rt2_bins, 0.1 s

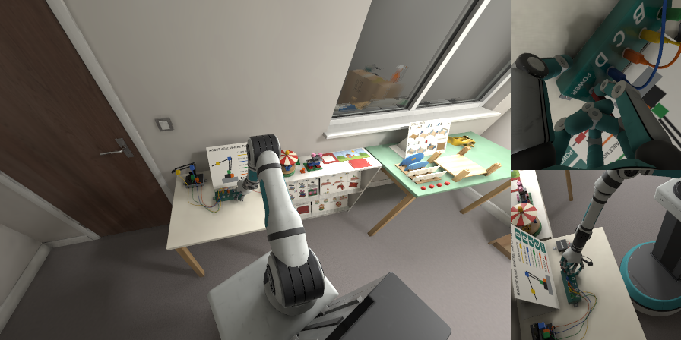R 687 -141 46, 56 10 -82, 76 -46 46, 47, tips 0 -61 146, 10 -4 146, -12 -18 91, -8 8 146, 14 5 119. Base. Camera 11 144 966, 60 -37 -71, -52 -86 0

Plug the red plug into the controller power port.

0 128 128 127 128 128 128 203 128 128 128 128 128 128 128 128 128 128 128 128 128 128 128 128 128 128
